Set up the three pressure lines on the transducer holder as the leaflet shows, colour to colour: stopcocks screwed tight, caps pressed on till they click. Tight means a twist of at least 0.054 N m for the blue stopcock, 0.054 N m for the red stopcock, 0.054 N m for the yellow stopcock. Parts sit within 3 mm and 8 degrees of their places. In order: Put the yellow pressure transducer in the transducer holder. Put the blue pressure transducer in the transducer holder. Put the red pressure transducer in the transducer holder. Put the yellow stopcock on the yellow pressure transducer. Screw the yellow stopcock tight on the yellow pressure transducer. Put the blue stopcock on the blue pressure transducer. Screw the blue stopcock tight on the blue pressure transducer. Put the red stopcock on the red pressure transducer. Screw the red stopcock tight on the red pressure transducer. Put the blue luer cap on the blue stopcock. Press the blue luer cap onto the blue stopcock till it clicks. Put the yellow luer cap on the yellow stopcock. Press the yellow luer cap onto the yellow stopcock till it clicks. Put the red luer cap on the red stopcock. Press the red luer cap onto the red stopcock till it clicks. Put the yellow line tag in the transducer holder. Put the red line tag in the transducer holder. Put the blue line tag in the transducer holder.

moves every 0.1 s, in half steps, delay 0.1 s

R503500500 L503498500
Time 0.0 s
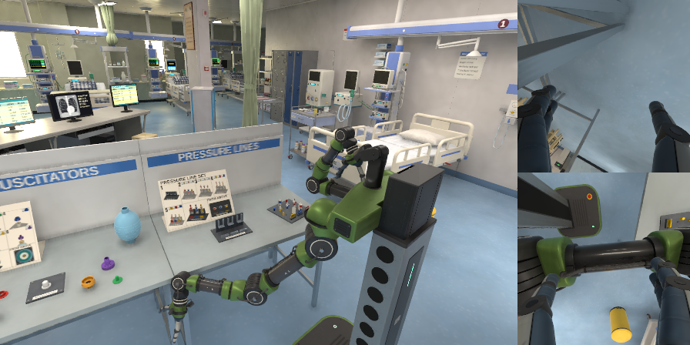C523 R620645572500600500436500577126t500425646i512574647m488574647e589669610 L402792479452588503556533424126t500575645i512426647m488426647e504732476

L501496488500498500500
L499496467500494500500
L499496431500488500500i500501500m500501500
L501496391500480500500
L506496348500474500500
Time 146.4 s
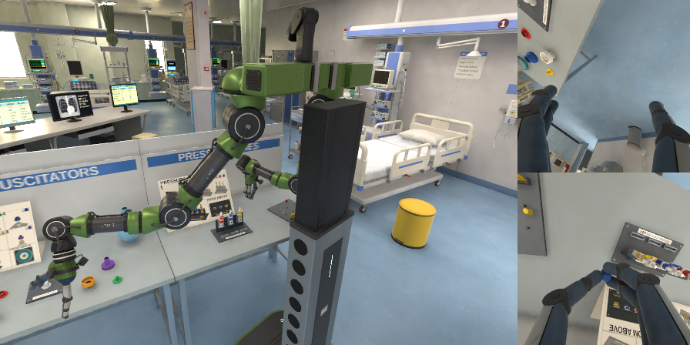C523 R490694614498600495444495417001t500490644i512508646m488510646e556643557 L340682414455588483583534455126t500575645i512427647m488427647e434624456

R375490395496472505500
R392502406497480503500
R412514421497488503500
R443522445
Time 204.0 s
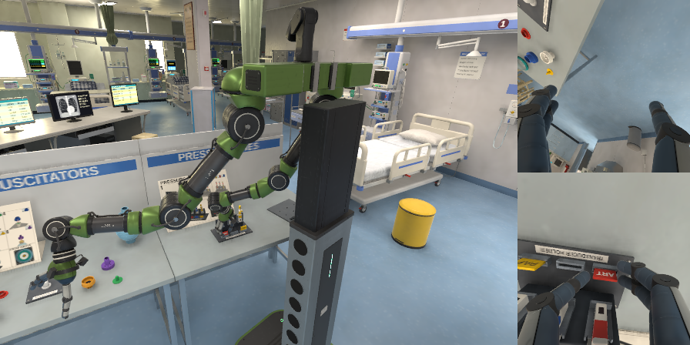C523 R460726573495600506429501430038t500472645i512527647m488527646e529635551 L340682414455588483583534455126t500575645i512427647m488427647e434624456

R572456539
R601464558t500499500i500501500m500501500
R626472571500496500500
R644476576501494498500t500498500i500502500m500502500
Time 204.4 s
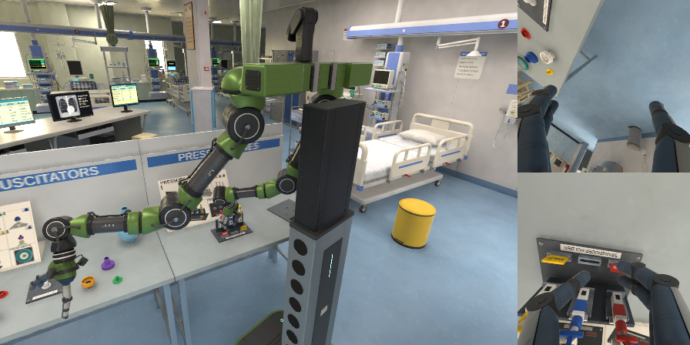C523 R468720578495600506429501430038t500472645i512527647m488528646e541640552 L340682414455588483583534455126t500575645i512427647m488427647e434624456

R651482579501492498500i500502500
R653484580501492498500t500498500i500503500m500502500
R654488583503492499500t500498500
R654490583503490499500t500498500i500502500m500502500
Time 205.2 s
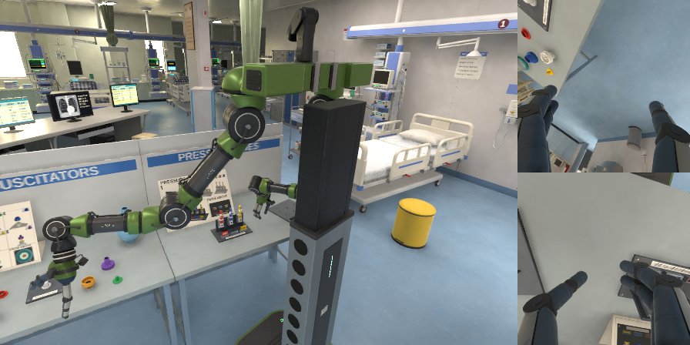C523 R513715603495600505436501423046t500468645i512531647m488531646e578645544 L340682414455588483583534455126t500575645i512427647m488427647e434624456

R654498587503490499500
R654500587503490499500
R655504585503490499500
R656506584503492499500
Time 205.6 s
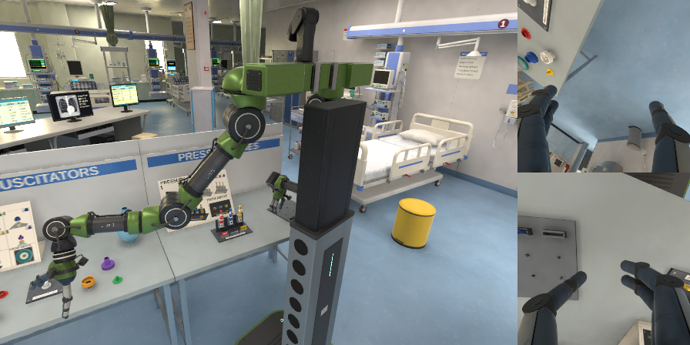C523 R536715616495600504440500420047t500467645i512532647m488532646e583643534 L340682414455588483583534455126t500575645i512427647m488427647e434624456

R652510582503494499500
R647516578503496499500
R629522570503496499500
R606526558
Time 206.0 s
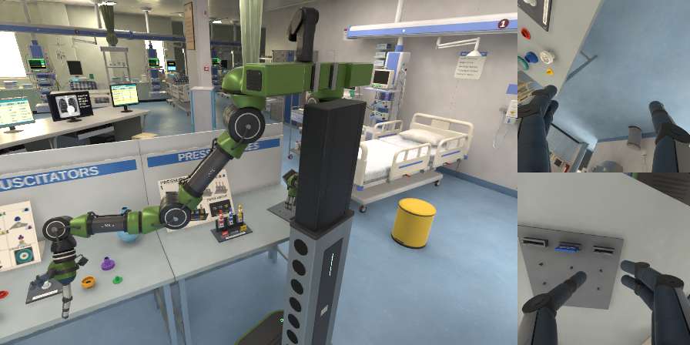C523 R558716628494600504444500417048t500467645i512532647m488532646e577643530 L340682414455588483583534455126t500575645i512427647m488427647e434624456

R572530539
R543530522
R522524509
R509516504
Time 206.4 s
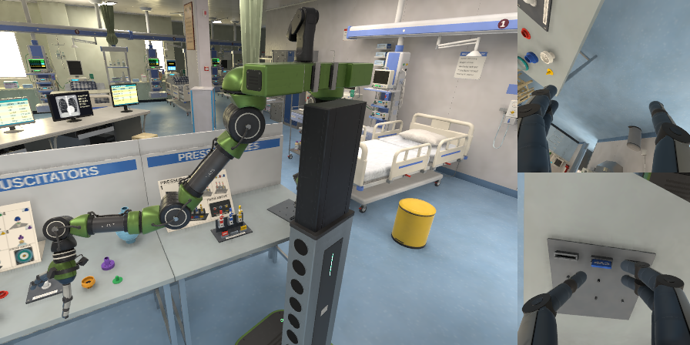C523 R572720635494600505445501417048t500467645i512532647m488532646e572644534 L340682414455588483583534455126t500575645i512427647m488427647e434624456

hold
hold
hold
hold
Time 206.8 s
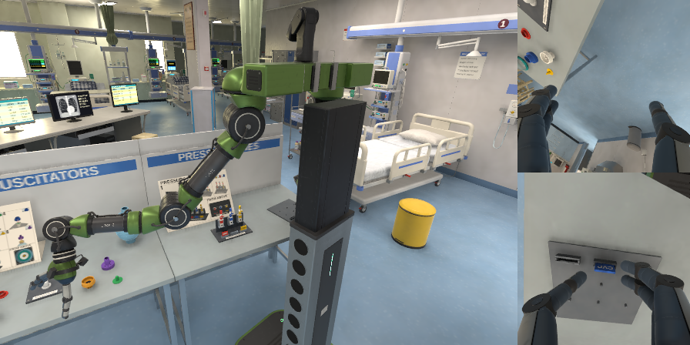C523 R573722636495600505445501417048t500467645i512532647m488532646e572644535 L340682414455588483583534455126t500575645i512427647m488427647e434624456

R503510499
R502520496t500504500i500496500m500496500
R502528496t500503500i500498500m500498500
R503528499t500505499i500496499m500496500
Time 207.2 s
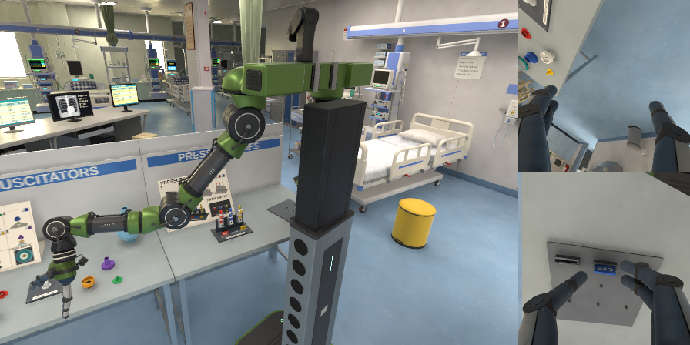C523 R573724636495600505445501417044t500469645i512530647m488530646e572644535 L340682414455588483583534455126t500575645i512427647m488427647e434624456

R503524499t500505500i500495500m500496500
R503516499501500498500m500496500
R503510499t500504500i500496500m500496500
Rt500504500i500496500m500496500
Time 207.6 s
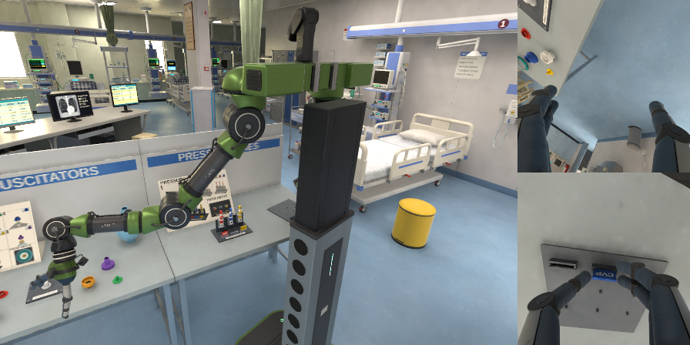C523 R573727635495600505445502417035t500474645i512526647m488526646e572644536 L340682414455588483583534455126t500575645i512427647m488427647e434624456

Rt500501500i500499500m500499500
Rt500504499i500497499m500497499
Rt500505498i500496499m500496499
hold
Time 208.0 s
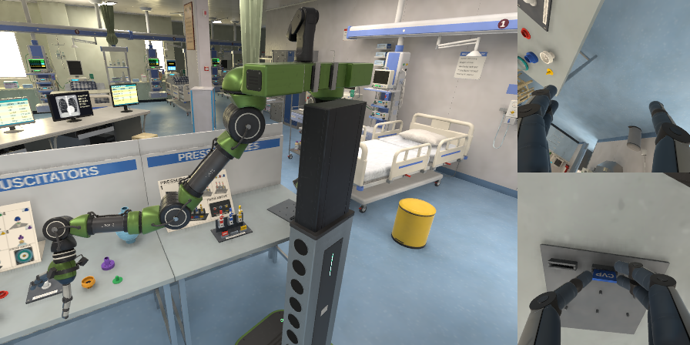C523 R573728635496600505445502417030t500476645i512523646m488525646e572644537 L340682414455588483583534455126t500575645i512427647m488427647e434624456

Rt500505499m500495499
Ri500498500m500494499
hold
Rm500493499
Ri500499500
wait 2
R503484499
